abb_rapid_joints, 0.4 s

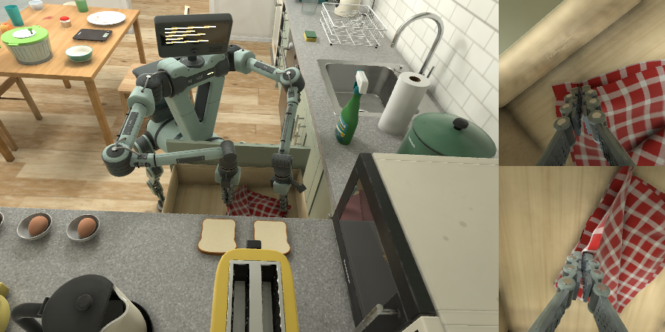R joints 80 51 -82 109 -96 92 -70, 513 -201 762, 0 0 -100, 80 60 0, 2. L joints 98 3 -123 67 101 -62 83, 655 -17 691, 17 7 -98, 36 -93 0, 3. Torso joints 277. Camera 1059 -709 1686, -47 53 -70, 70 71 6
T_ROB_R: MoveAbsJ [79.5,51.2,-81.7,108.6,-96.1,92.0,-70.3], vmax, fine, tool0;
T_ROB_R: g_MoveTo 2.4;
T_ROB_L: MoveAbsJ [98.1,2.5,-123.3,66.6,100.6,-62.1,83.0], vmax, fine, tool0;
T_ROB_L: g_MoveTo 2.6;
Set_torso [277.4];

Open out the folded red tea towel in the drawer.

T_ROB_R: MoveAbsJ [81.7,59.9,-77.3,117.4,-92.5,91.7,-55.7], vmax, fine, tool0;
T_ROB_R: g_MoveTo 0.0;
T_ROB_L: MoveAbsJ [104.7,8.0,-119.3,72.3,106.1,-64.4,83.8], vmax, fine, tool0;
T_ROB_L: g_MoveTo 4.3;
